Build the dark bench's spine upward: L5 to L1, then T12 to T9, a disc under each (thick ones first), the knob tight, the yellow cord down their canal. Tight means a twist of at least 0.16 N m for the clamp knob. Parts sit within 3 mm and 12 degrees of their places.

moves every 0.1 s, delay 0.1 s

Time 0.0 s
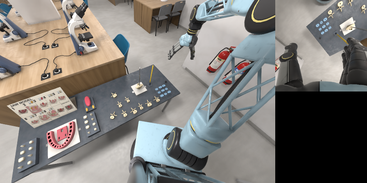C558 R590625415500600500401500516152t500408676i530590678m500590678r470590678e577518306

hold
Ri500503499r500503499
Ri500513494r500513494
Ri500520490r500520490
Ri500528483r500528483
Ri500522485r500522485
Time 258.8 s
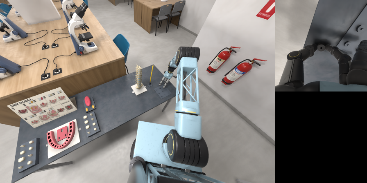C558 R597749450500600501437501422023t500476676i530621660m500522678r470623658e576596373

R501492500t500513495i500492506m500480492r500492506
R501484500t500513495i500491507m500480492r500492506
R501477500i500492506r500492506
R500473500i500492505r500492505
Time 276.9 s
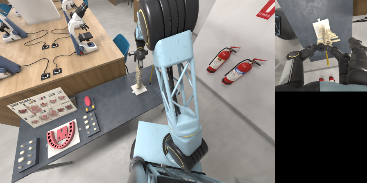C558 R505656419500600499508501600020t500477675i530594677m500520677r470597676e516531319

R500499501500545500500
R501499500500546500500
R501499500500547500500e480507496
R501499500499547500500
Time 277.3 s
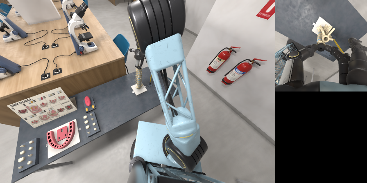C558 R505655419499600500571501571020t500477675i530594677m500520677r470597676e509533317

R501499500499547500500
R501500500500547500500
R501500500500547500500
R500500500500547500500e478509496
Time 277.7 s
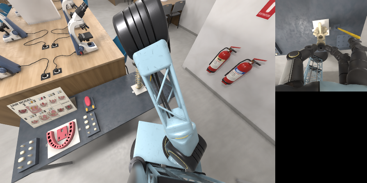C558 R505656419499600500599501516020t500477675i530594677m500520677r470597676e501536316

R500500499500546500500
R500500499500545500500
R500500499500545500500
R500500499500545500500
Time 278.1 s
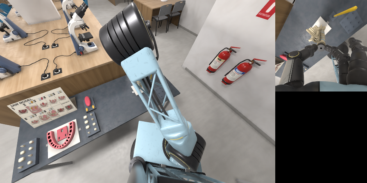C558 R505656419499600501581501441020t500477675i530594677m500520677r470597676e492540313

R499500499500545500500e477515497
R500500500500545500500
R500500500500545500500
R500500500500545500500
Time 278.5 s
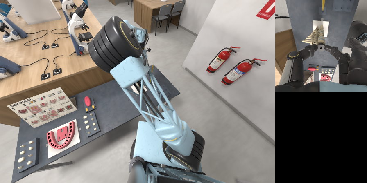C558 R506656419500600501534501406020t500477675i530594677m500520677r470597676e483546312

R500501500500542500500e476522498
R499500500500535500500
R499500500500523500500e486514499
R500500500500510500500
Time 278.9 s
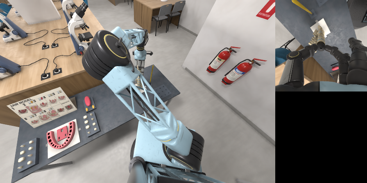C558 R505656419500600501481501402020t500477675i530594677m500520677r470597676e475554311

R500500500
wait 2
Rt500515495m500477491
R499499500t500501500m500499500
Rt500499500m500501500
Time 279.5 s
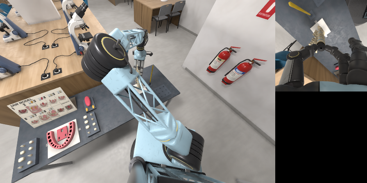C558 R506656419500600501481501402022t500476676i530594677m500521678r470597676e474554312

R500500500500498500500
R500501500500488500500t500500499
R500501500500476500500t500499499m500500499
R501500500500465500500t500495500i500502499m500504500r500502499
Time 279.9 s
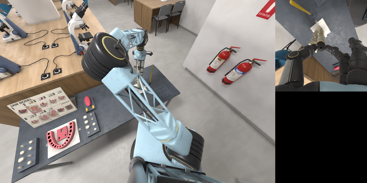C558 R505656419500600501499501400025t500474675i530594677m500523678r470597676e477552312

R501499500500458500500t500491500i500516491m500509500r500515492
R501499500500455501500i500520488m500509500r500517490e519483501
R501499499500454501500t500496500i500520488m500505500r500515490
R500500499500454500500i500514490m500501500
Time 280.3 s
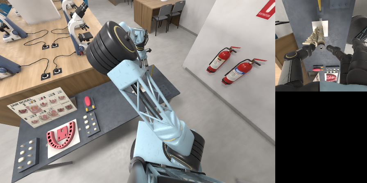C558 R505656419499600500554501416041t500467676i530610668m500531678r470611668e485545313

R500499500500455500500i500510492r500513489
R500499500500455500500i500506495r500516487
R500500500500455500500i500503497e518489503
R500500500500455501500i500504497r500508493
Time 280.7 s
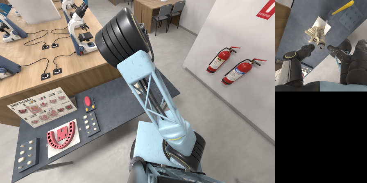C558 R505656419500600500595500470041t500467676i530620661m500531678r470620662e494539314

R500500501500455501500i500505496
R501499501500455500500i500505496
R501499500501454500500i500505496e517492503
R500499500500453501500
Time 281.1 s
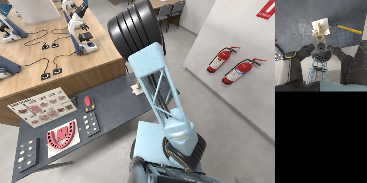C558 R505656419500600499593501537041t500467676i530623658m500531678r470624657e502535316

R500500500500453500500
R501500500500454500500
R500499499500455500500
R500499500500455500500e515496503
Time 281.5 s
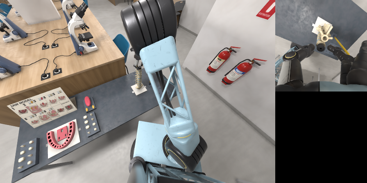C558 R505656419500600499546501589041t500467676i530625657m500531678r470625657e511532318

R500500500500455500500
R500500500500455501500
R500499500500455501500
R501500500500455500500e513497504
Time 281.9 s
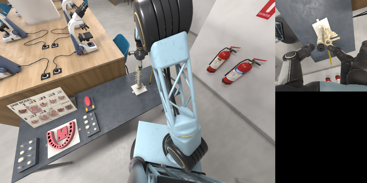C558 R505656419500600499479501598041t500467676i530625657m500531678r470625657e518530319

R500500500500455500500
R499500499500455500500
R501499500500455500500
R500500500500455500500
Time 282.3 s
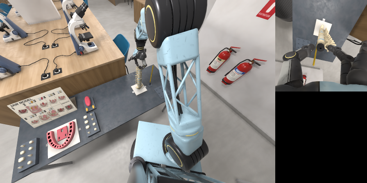C558 R505656419501600500416501555041t500467676i530625657m500531678r470625657e524529321

R500500500500455500500
R500500499500455500500e512499502
R500499499500455500500
R500499500500455500500
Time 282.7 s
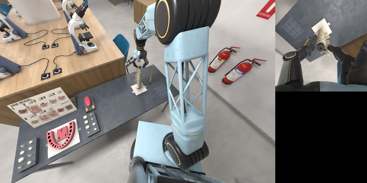C558 R505656419501600500400501497041t500467676i530625657m500531678r470625657e530528322

R501500501500455500500
R502500500500455500500
R500500499500455500500
R500499499500455500500e513499504
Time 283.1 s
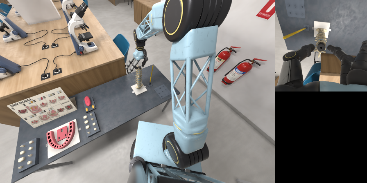C558 R505656419501600501431501428041t500467676i530625657m500531678r470625657e537528324

R501500500500455500500
R500500500500455500500
R500500499499455500500
R500500499499457500500
